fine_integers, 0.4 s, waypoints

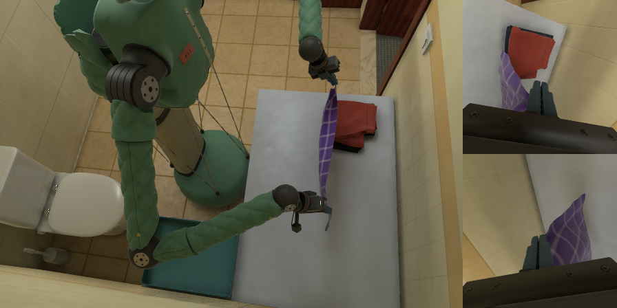R 736 -326 310, 69 20 -70, -69 -11 -72, 2. L 636 200 307, 54 3 -84, 83 19 53, 2. Base. Camera 645 -664 1547, -23 33 -92, 94 33 -11
73617,-32650,30978,-18736,15307,-5792,176,63607,19995,30658,16931,20663,5227,168,0,0,0

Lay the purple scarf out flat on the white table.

69102,-33628,26932,-18829,15434,-5922,0,59414,19963,26541,16628,20220,5781,0,4,1,4
